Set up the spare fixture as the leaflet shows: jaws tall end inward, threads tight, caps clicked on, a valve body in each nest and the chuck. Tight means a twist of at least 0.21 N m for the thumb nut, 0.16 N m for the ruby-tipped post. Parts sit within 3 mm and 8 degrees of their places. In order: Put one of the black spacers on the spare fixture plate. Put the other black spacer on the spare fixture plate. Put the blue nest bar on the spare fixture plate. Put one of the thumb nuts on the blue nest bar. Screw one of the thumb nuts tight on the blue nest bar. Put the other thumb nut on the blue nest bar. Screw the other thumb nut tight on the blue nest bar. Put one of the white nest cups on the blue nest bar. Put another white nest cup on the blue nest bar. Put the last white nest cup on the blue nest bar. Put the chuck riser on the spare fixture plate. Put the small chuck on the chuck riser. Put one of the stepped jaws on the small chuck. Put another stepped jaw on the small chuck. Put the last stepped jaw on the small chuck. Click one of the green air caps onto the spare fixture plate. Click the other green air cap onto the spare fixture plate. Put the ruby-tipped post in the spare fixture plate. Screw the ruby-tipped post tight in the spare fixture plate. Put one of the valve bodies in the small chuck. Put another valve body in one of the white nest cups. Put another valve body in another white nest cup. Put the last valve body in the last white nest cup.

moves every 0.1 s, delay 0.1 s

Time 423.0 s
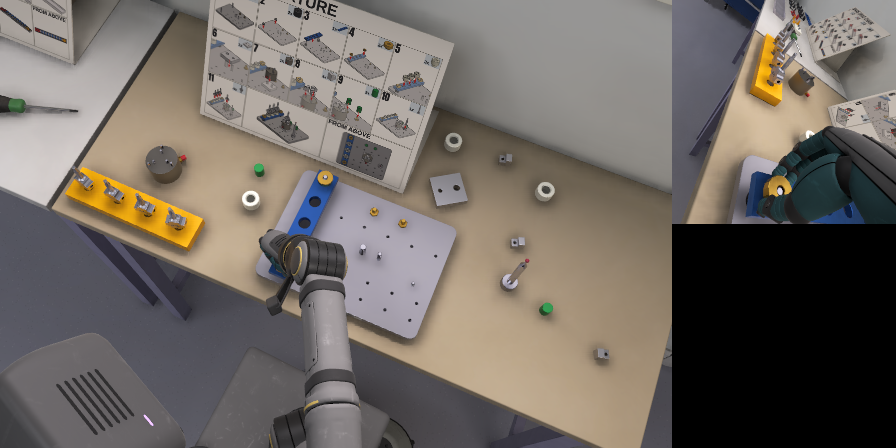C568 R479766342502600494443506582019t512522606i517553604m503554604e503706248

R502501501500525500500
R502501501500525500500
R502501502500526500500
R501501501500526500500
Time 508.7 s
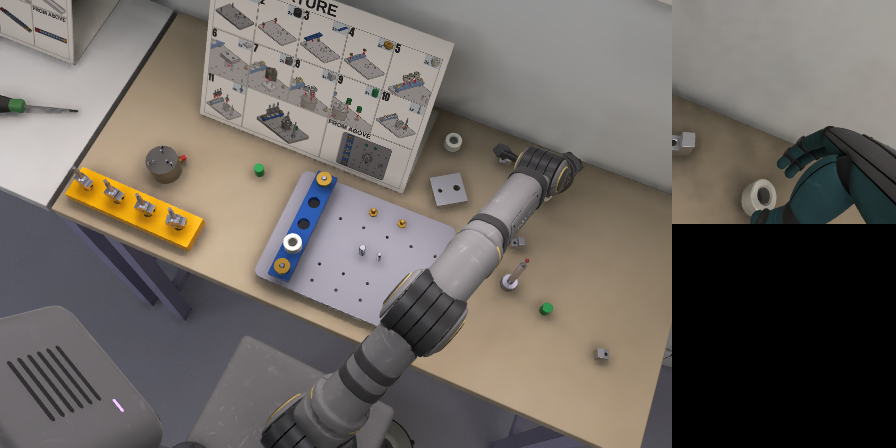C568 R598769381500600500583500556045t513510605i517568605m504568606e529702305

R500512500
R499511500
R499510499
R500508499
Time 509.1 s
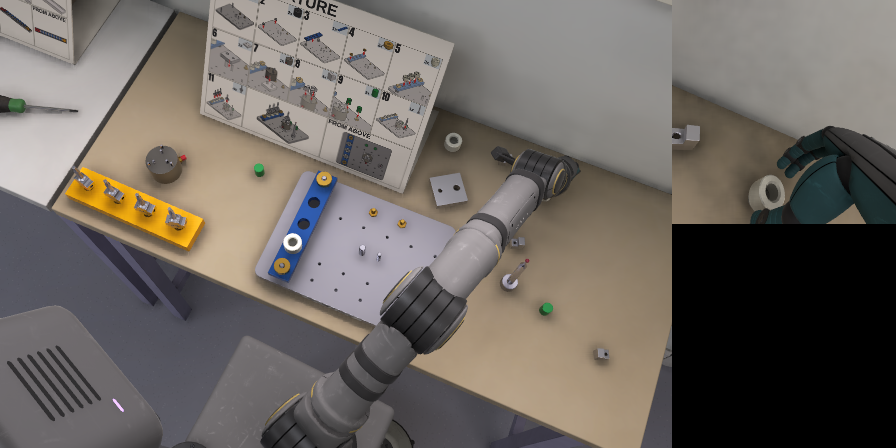C568 R598772381500600500583500556045t513510605i517568605m504568606e530703306

R500506500
hold
hold
hold
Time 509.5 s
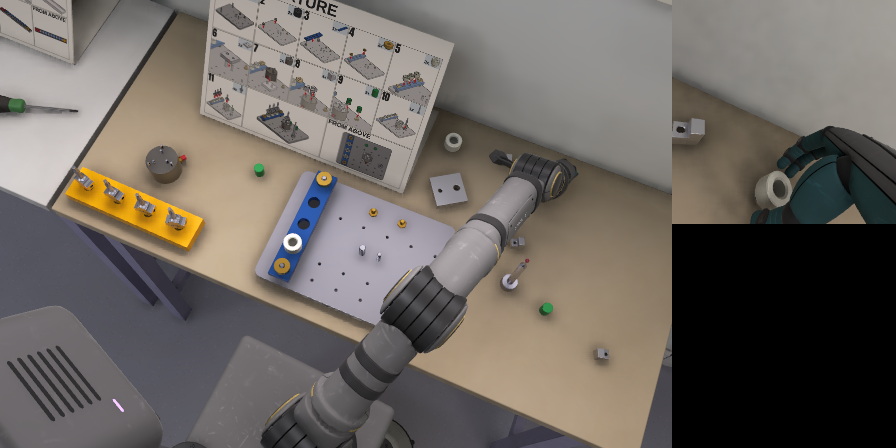C568 R597775381500600500583500556045t513510605i517568605m504568606e530703306

hold
Rt501513500i500491501m500490500
Rt501515500
Ri500491500
hold
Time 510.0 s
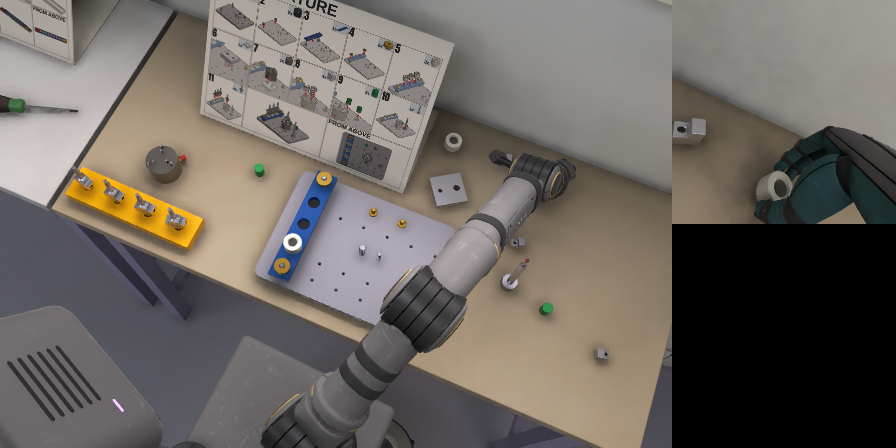C568 R597775381500600500583500556026t514521605i517560606m504560606e530703306

Rt501506499i500496499m500496499
Rt501510498i501495499m500494498
Rt501512497i501494498m500492497
Rt500513497i501493499m500491497
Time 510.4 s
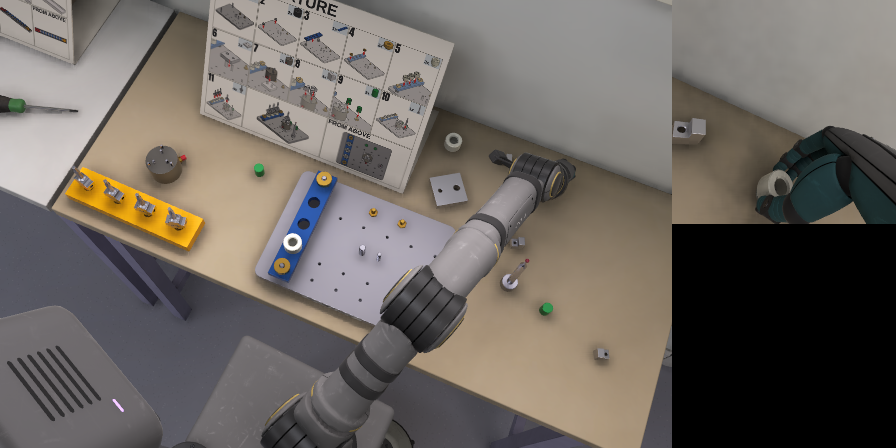C568 R597775381500600500583500556024t515522605i518559605m503559606e530703306

Rt499514497i500492499m500490497
Rt499515496i499492499m501490497
hold
hold
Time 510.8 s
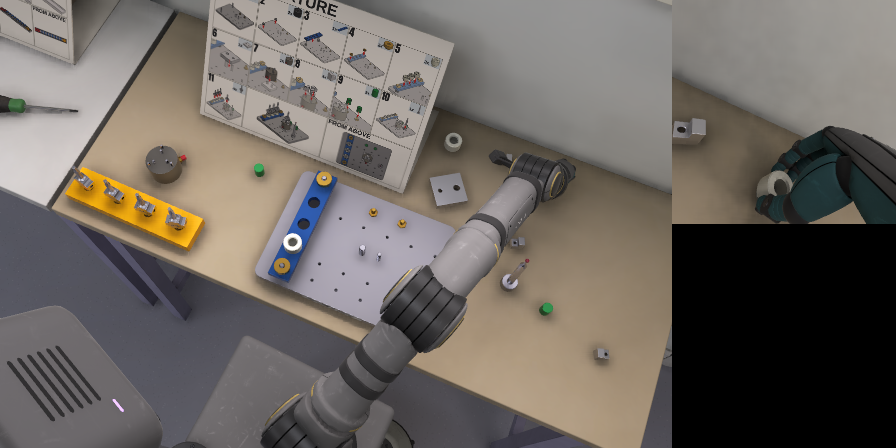C568 R597775381500600500583500556022t515522605i519557606m503558605e530703306

R500496499
R500492499
R500485498
R499479498
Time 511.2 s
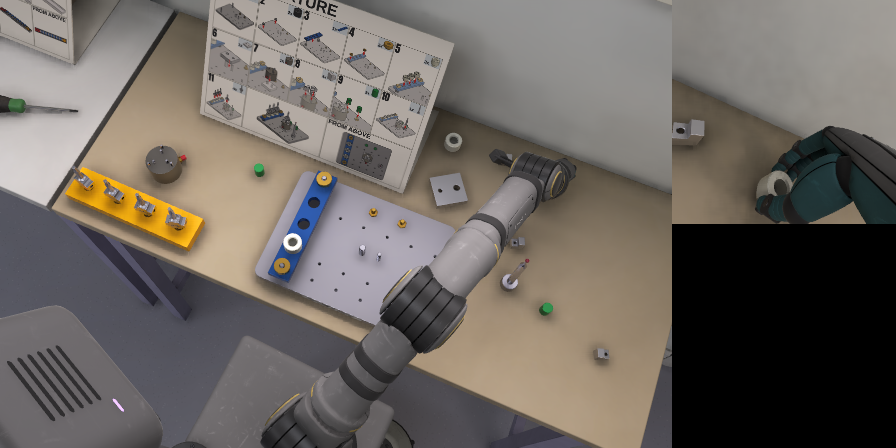C568 R597774380500600500583500556022t515522605i519557606m503558605e530703306

R499471497
R498465497
R496458495
R491454493
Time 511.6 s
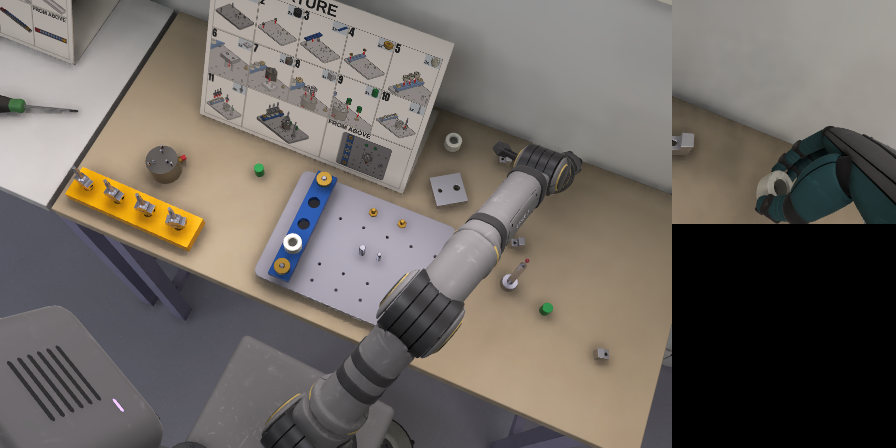C568 R597765380500600500583500555022t515522605i519557606m503558605e528700304

R479456491500502500500
R467462488500504500500
R455472487500506500500
R448481485500507500500
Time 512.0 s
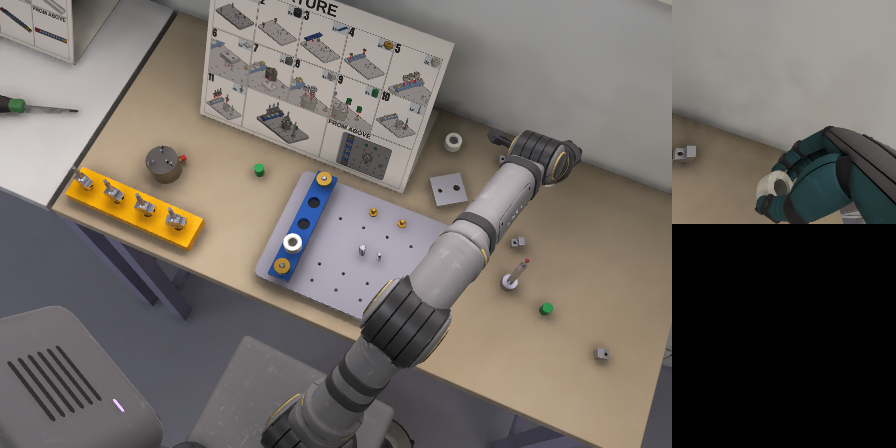C568 R590751377500600500584500553022t515522605i518557606m504558605e523694300

R444488484500508500500
R444492483499508500500
R443493484499508501500
R444493484499508501500
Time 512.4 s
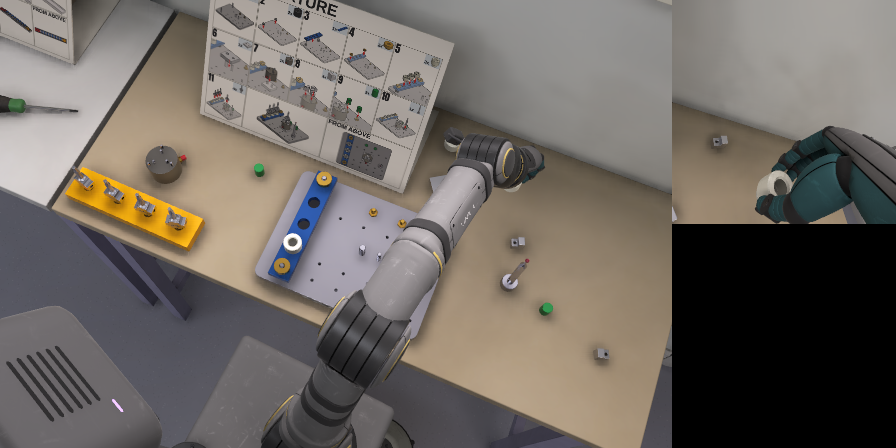C568 R572747372501600500589499546022t515522605i518557606m504558605e510685293

R443493485500508501500
R443493485500508501500
R442495486500508500500
R442497488499509500500
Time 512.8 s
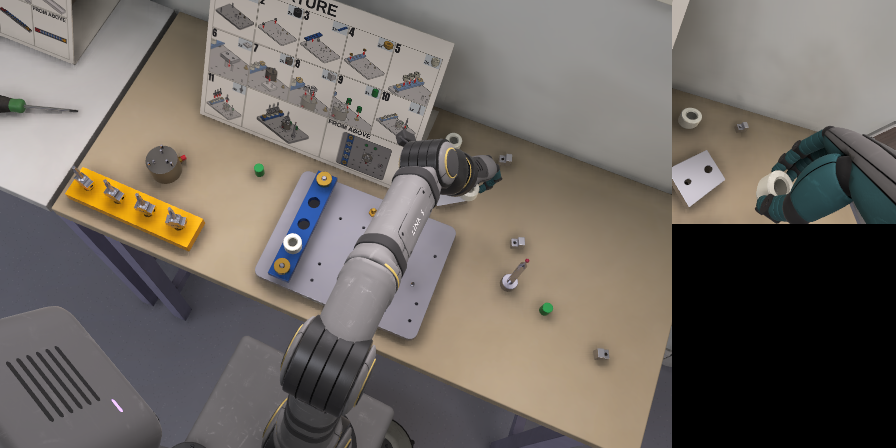C568 R554744367500600501592500538022t515522605i518557606m504558605e500680285

R442501491499509500500
R442505493499509501500
R441509496500509501500
R441511497500509501500
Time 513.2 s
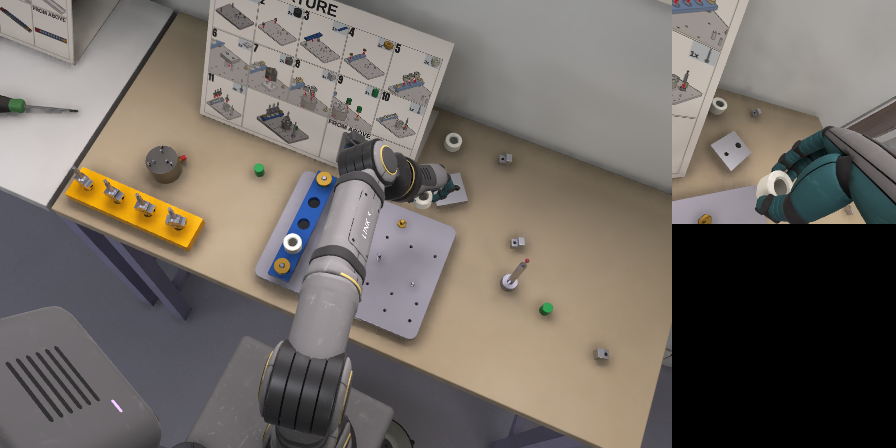C568 R535745363500600500596500529022t515522605i518557606m504558605e495679279

R441512498499510500500
R441513498499510500500
R442513499499509500500
R442513499500509501500
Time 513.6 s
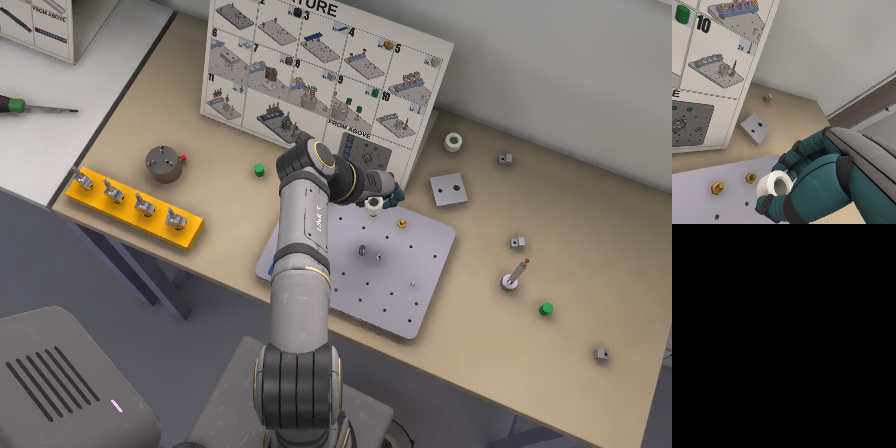C568 R515749363501600500598499518022t515522605i518557606m504558605e493679279

R445513499500509501500
R448512499500509501500
R455513499500507500500
R463515500500506500500
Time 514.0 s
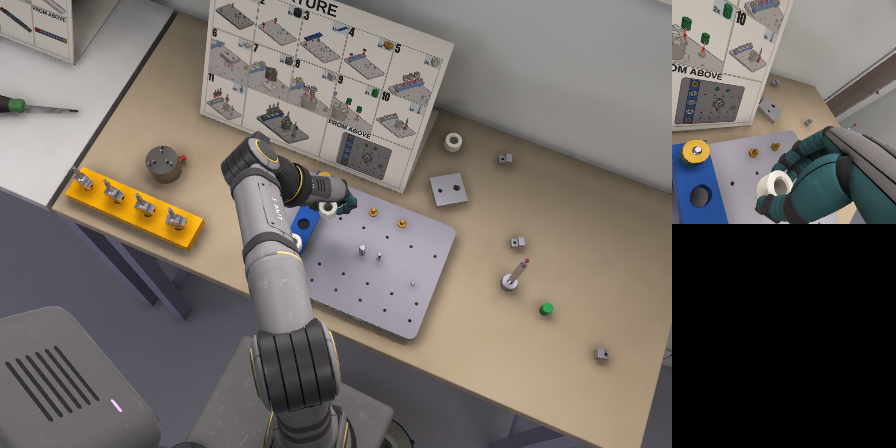C568 R497753362500600500600500508022t515522605i518557606m504558605e492680285

R475519500
R487521500
R495520500500501501500
R499516500
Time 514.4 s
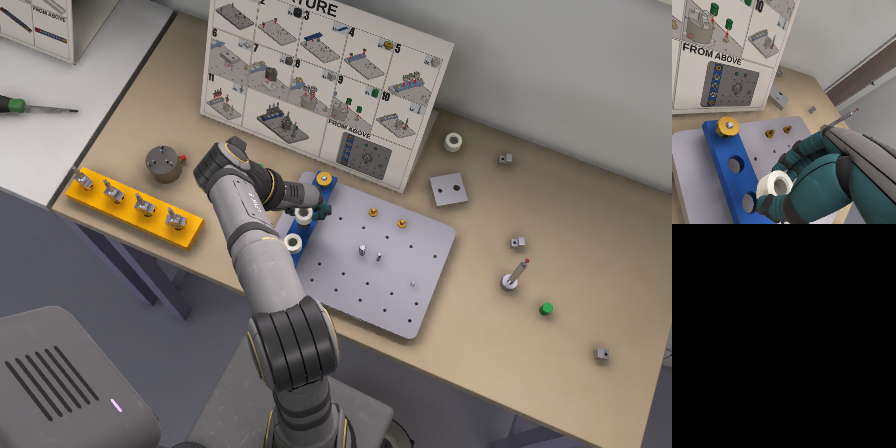C568 R489759362501600500600499504022t515522605i518557606m504558605e491682291

R500510500
hold
hold
hold
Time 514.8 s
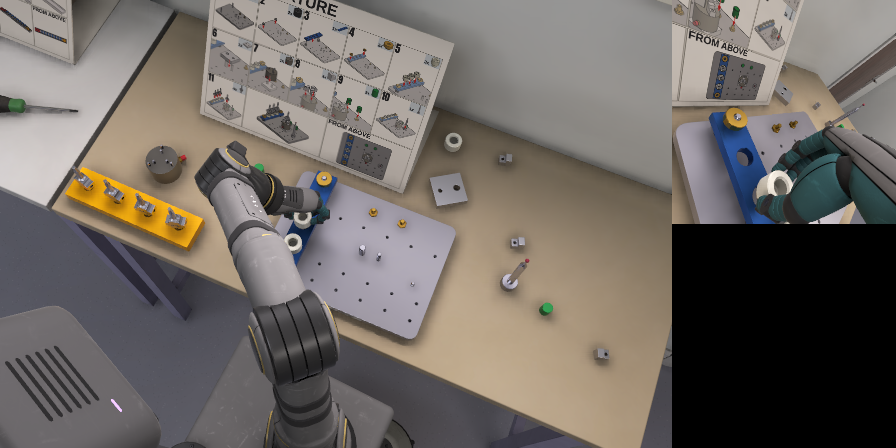C568 R488762362500600500600500504022t515522605i518557606m504558605e491682293

hold
hold
hold
R502499500
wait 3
R501501500501500501500
R501502500502500502500
R501502499
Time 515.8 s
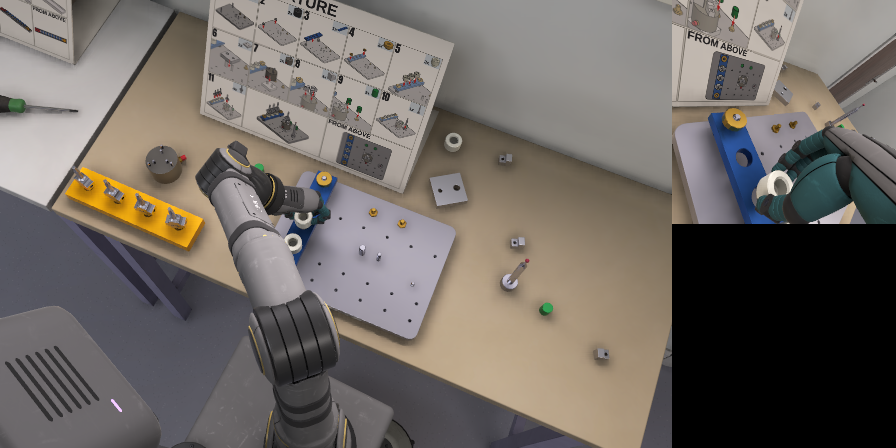C568 R489762362500600501600500504022t515522605i518557606m504558605e491682292

R501503499
R501503500
R501504500
R501504500
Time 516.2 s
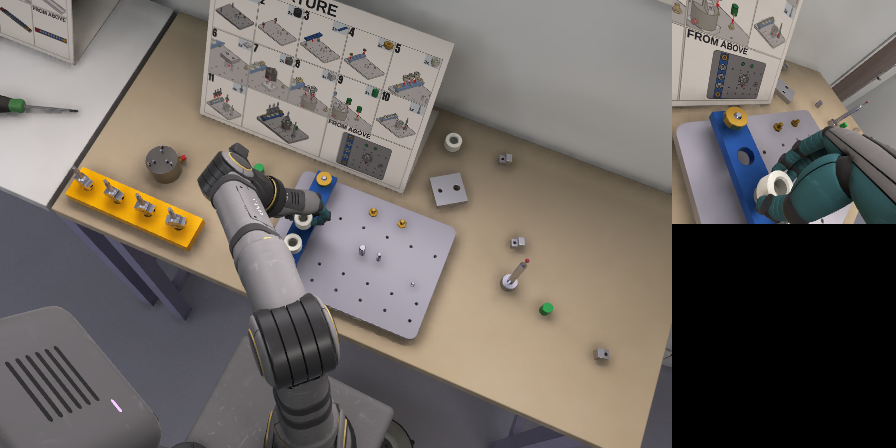C568 R489763362498600502600502504022t515522605i518557606m504558605e491682292

R501504500
R500504500
R500505500e504501503
R500505500
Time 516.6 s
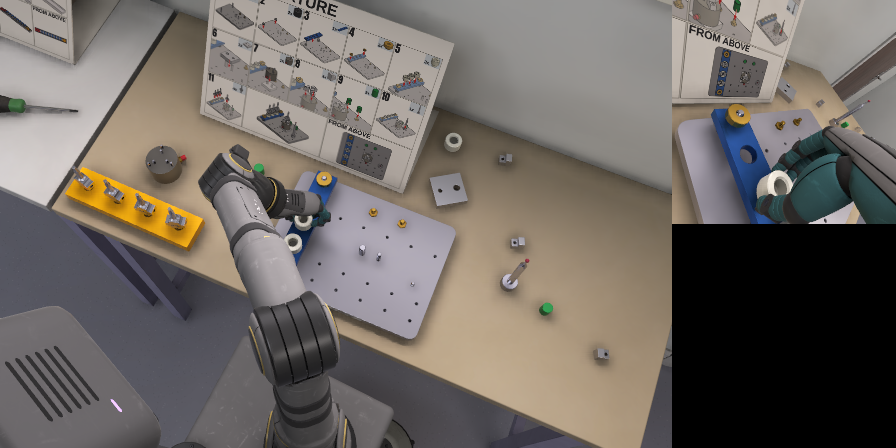C568 R489765362498600502600502504022t515522605i518557606m504558605e491682292

R501504500
R501503500
hold
hold
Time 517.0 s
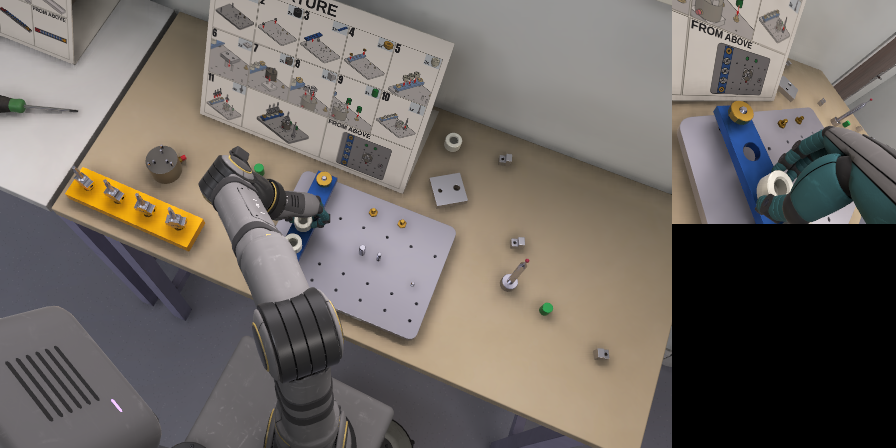C568 R489766362498600502600502504024t515521605i518558606m503558605e492683293

Rt498503499i499501500m499500500
Rt499501500i500501500m499500500
R501501500t500499500m500501500
hold
Rt500499500i500501500m501501500
Rt500498500i500502500m501502500
Rt500494500i500506500m500506500
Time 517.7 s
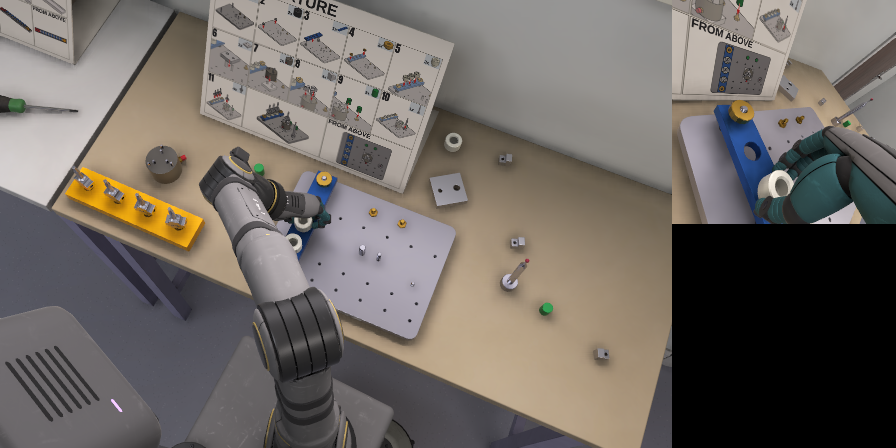C568 R489767362498600502600502504027t515520605i518559606m503560606e492683294

Rt499489499i500510500m500510500
Rt499492499i499508500m500507500
Rt499495499
Rt499499500
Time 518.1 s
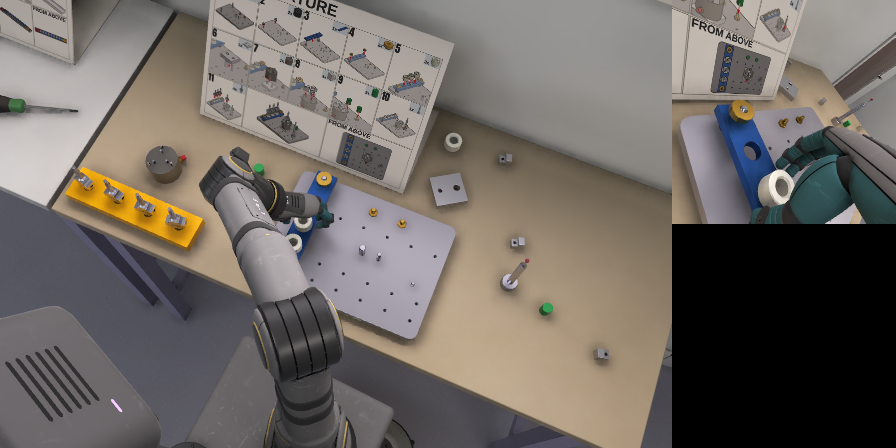C568 R489767362498600502600502504045t514511605i518568606m504568606e492683294

Rt499500500
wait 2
R501496500
R501491500500499500500
R501483500
R501478499500498499500
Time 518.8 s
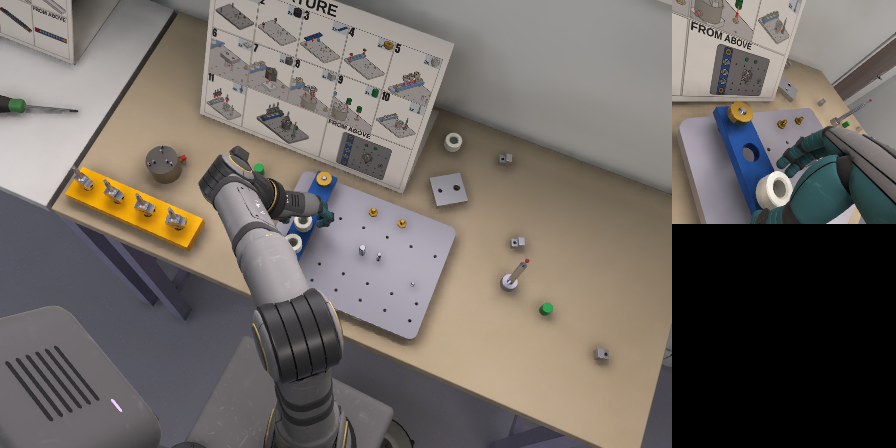C568 R489764362498600502600502504045t513510605i517569606m504569606e492682292

R502471500500498499500
R505467500500497499500
R515465501500493500500
R527467502499488500500
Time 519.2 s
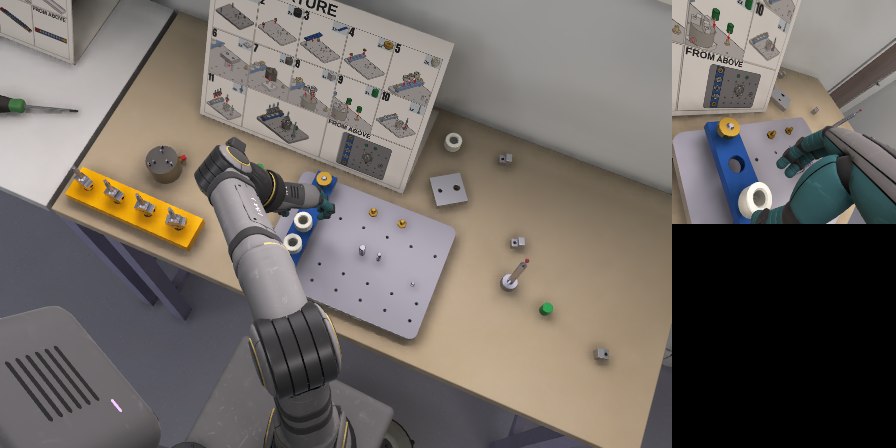C568 R489756362499600502600501507045t513510605i517569606m504569606e491681289

R540475503499482500500
R550484504499479499500
R555491504500477499500
R558494505500477499500
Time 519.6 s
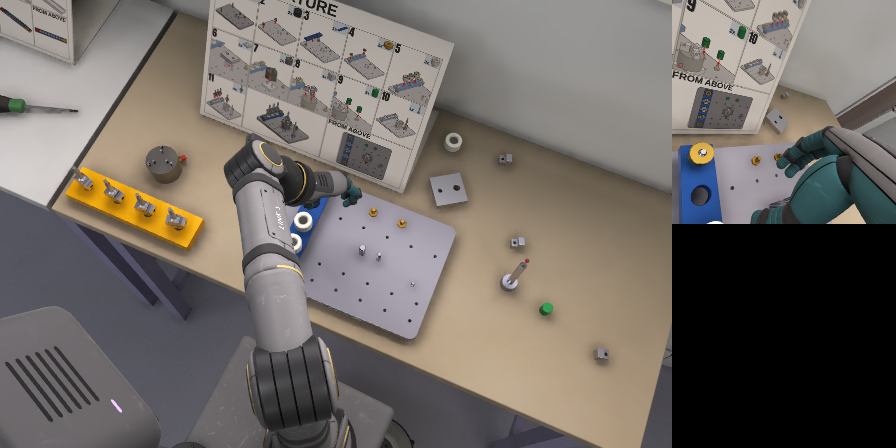C568 R502748363499600501597501526045t513510605i517569606m504569606e491679280

R558495505500477499500
R557496505500477499500
R557496504500476500500
R558496504500476500500
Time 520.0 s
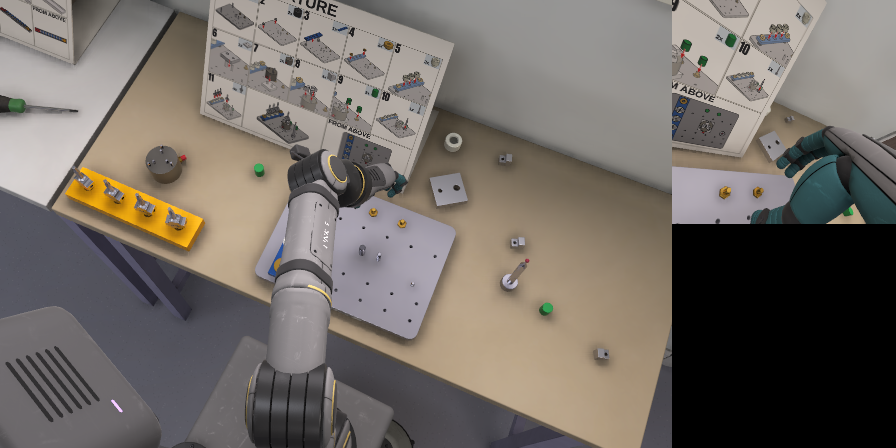C568 R520747365499600500587501550045t513510605i517569606m504569606e491679274

R558496505500476499500
R557497507501476499500
R554499514501477499500
R552501521501477499500
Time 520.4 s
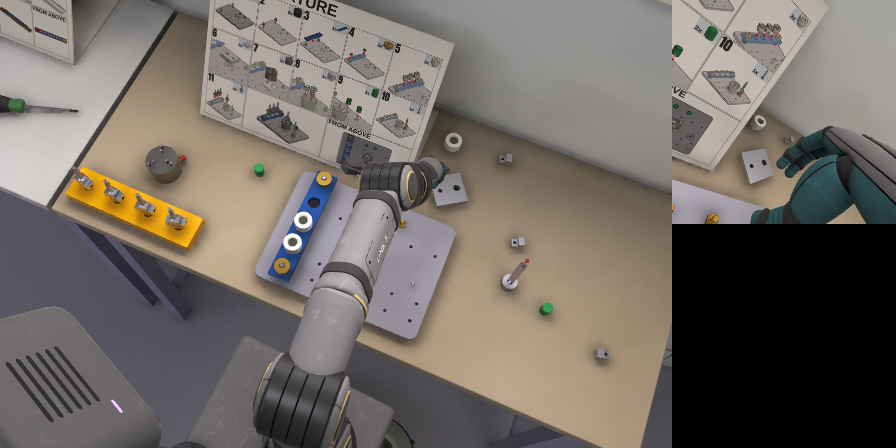C568 R540746367499600500568501573045t513510605i517569606m504569606e495679276

R546505532500478499500
R541508540500479499500
R535511546500480499500
R531512548500481499500
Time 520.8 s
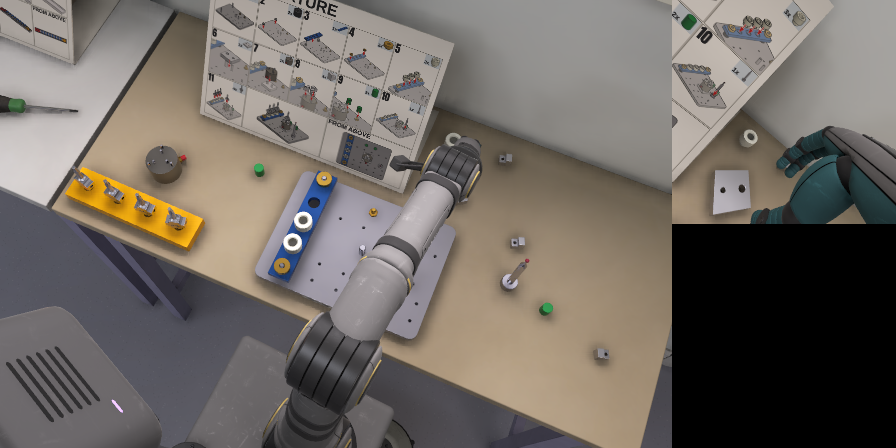C568 R553747377499600500551501586045t513510605i517569606m504569606e502681286

R525514550501482500500
R518516550501485500500
R506520549501489500500
R495523545
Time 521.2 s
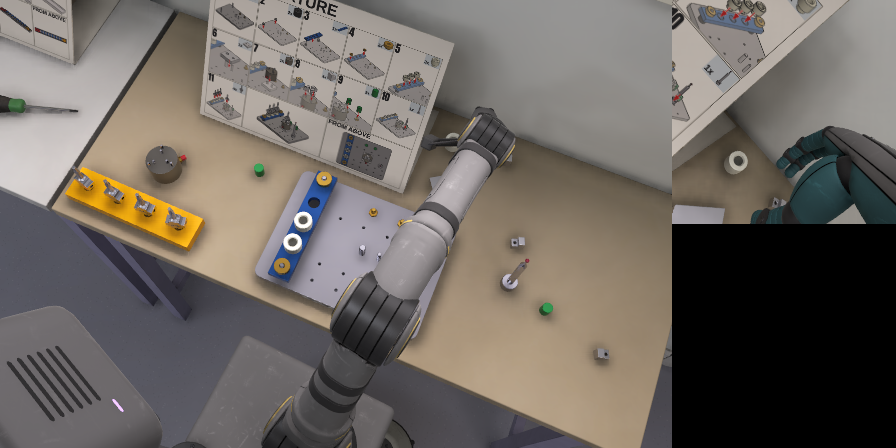C568 R561753394500600500533501594045t513510605i517569606m504569606e516692303

R488527537
R488530528
R492530517
R495528508
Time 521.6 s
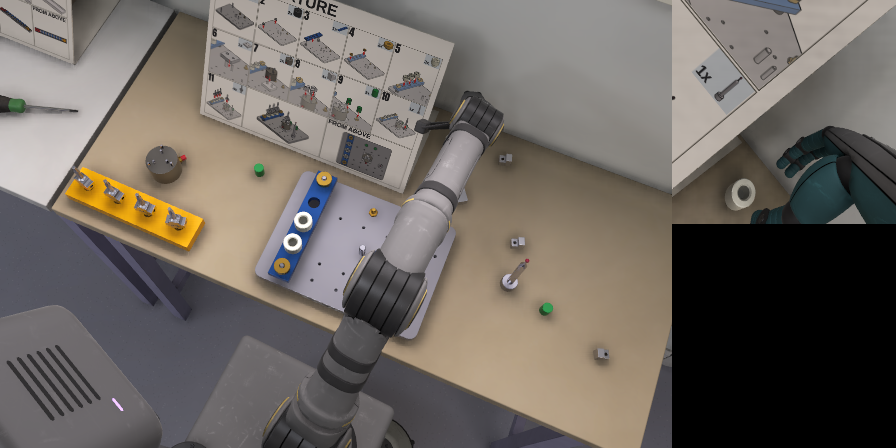C568 R558761404500600500531500595045t513510605i517569606m504569606e517698310

R498522502
R499517500
R500510500
hold
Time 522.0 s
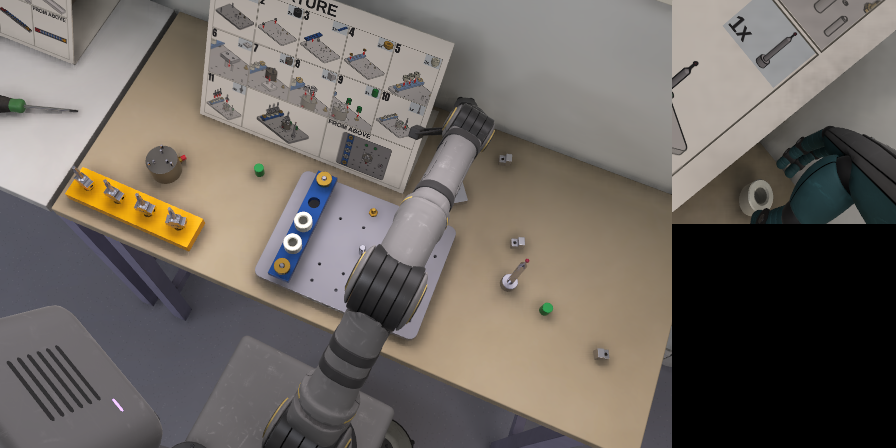C568 R557768406500600500531500595045t513510605i517569606m504569606e518700312

hold
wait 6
R500503500
R500507500
R500511500
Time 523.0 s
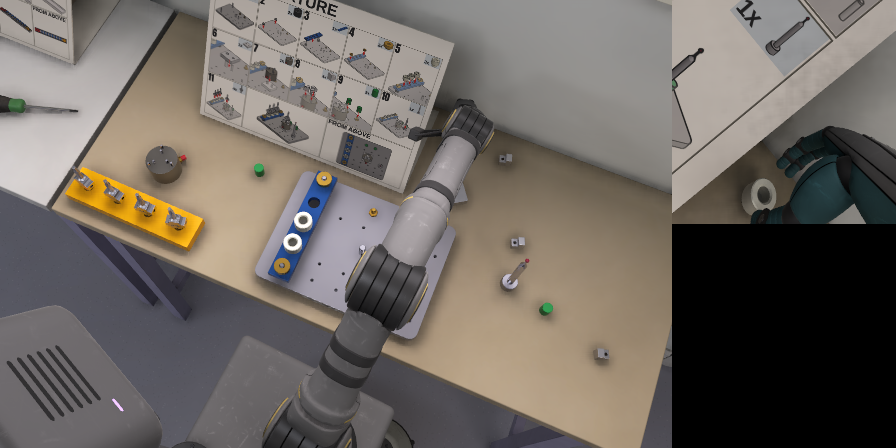C568 R557769406500600500531500595045t513510605i517569606m504569606e518700312

R500512500
R500511500
R500510500
R500508500
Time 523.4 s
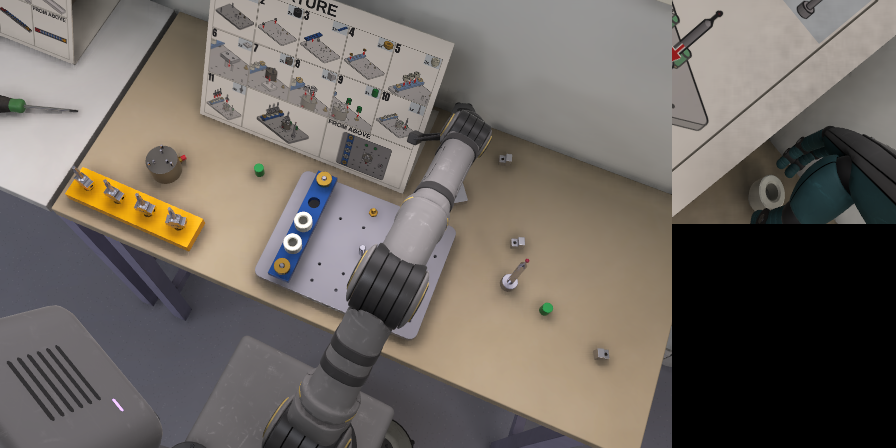C568 R557772406500600500531500595045t513510605i517569606m504569606e519701313

R501506500
hold
hold
hold
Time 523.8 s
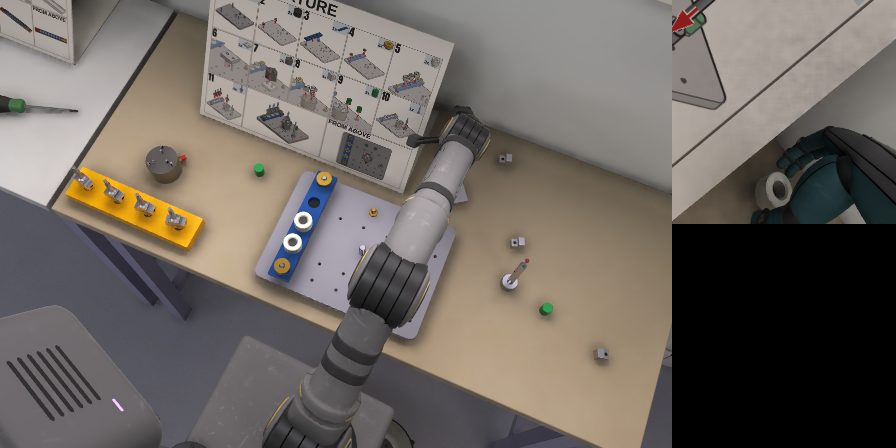C568 R557775406500600500531500595045t513510605i517569606m504569606e519702313

R500500499
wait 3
Rt501512500i500489500m500490500
Rt501515500
Rm500491500
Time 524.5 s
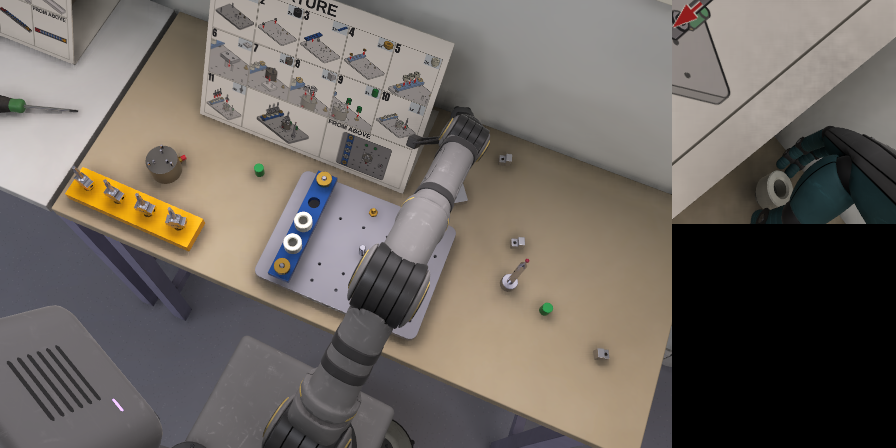C568 R557775406500600500531500595041t513512605i517566606m504567606e519702313

hold
Rt501507499i500497499m500497499
Rt501510498i501496498m499495498
Rt501512497i501495498m499494497
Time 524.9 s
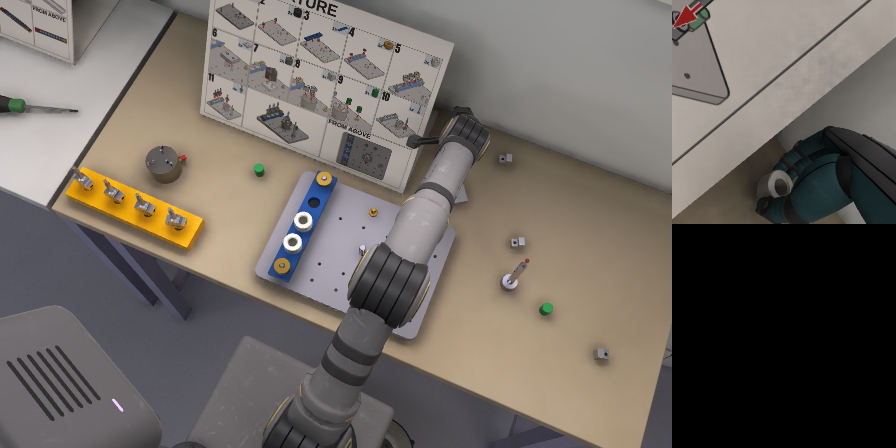C568 R557775406500600500531500595025t514522605i518559606m504560606e519702313

Rt500512497i500494498m500493497
Rt500513497m501492497
Rt499514496i499493499m501491497
hold
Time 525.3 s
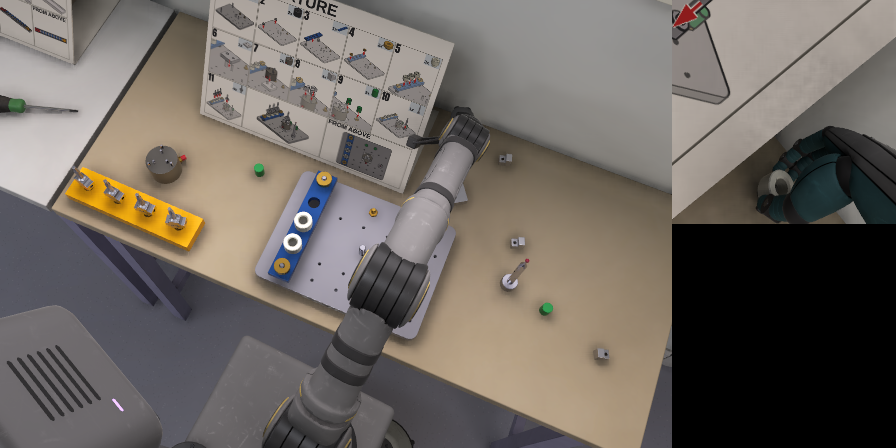C568 R557775406500600500531500595023t515523605i518558605m503559605e519702313

hold
R501496499
R501492498
R501485497
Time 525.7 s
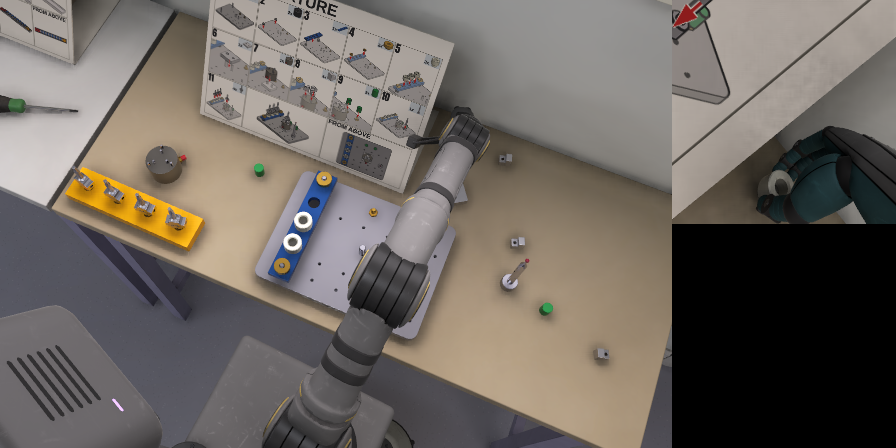C568 R557775406500600500531500595022t514523605i518558605m503558605e519702313

R502480496
R502474494
R502468492
R500463487500501500500
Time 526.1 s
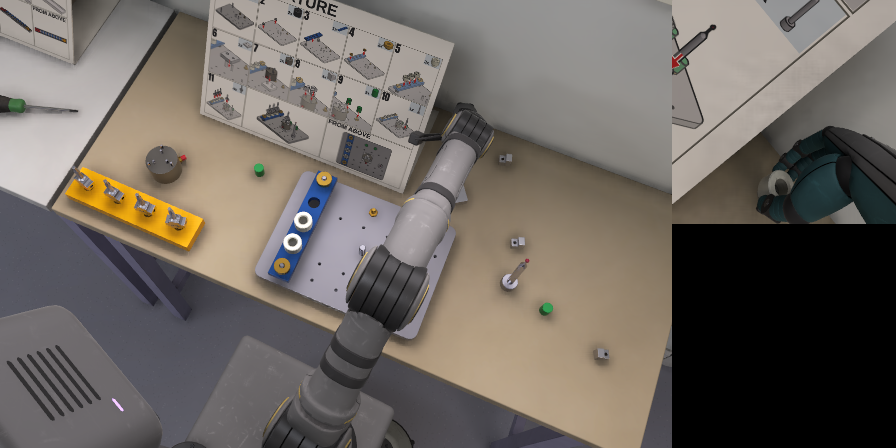C568 R558768404500600500531500595022t514523605i518558605m503558605e518699311

R497461481500503500500
R493464471500506500500
R488469461500509500500
R483475454500511500500
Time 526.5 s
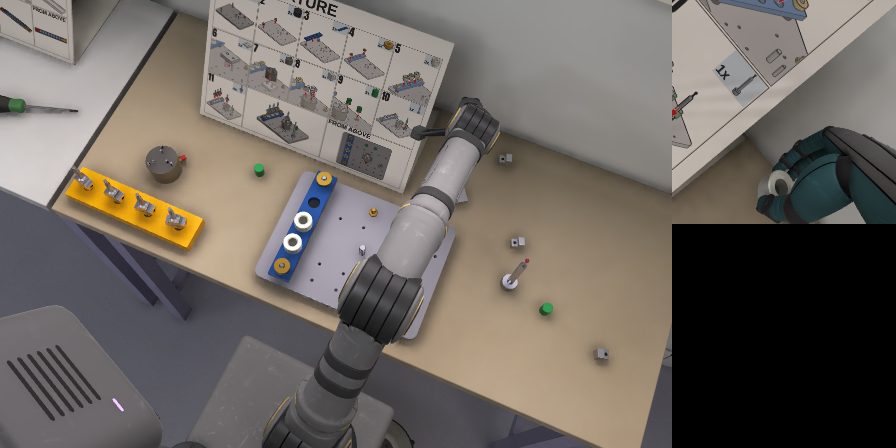C568 R557758399500600500534500594022t514523605i518558605m503558605e515693306

R481479450499513500500
R479483449499513501500
R478485450499514501500
R473488454499517501500
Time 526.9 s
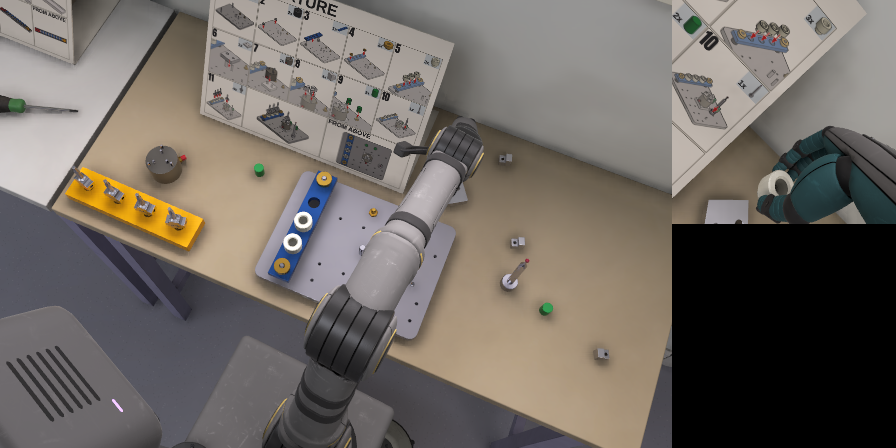C568 R551750384500600501546499589022t514523605i518558605m503558605e505684293

R467491460499519500500
R461496472499521500500
R458500483499522500500
R456504494499523500500
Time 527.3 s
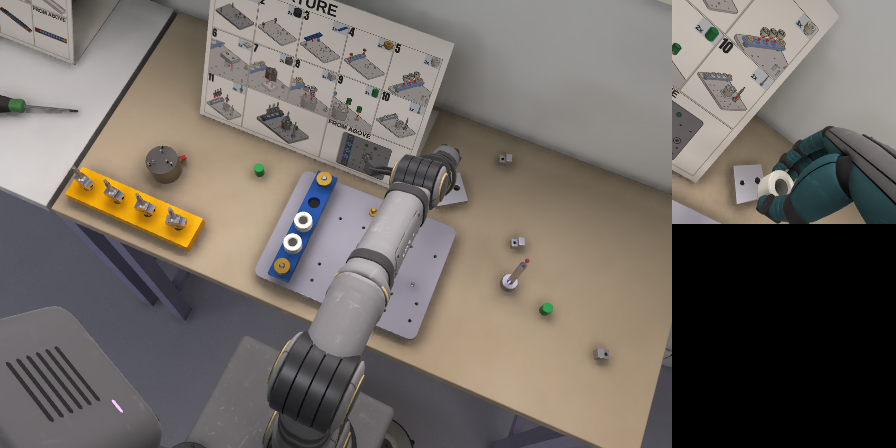C568 R539747370500600500565500576022t514523605i518558605m503558605e495679277

R455506501500524500500
R455508504500524500500
R455508505500524500500
R455508505500523500500
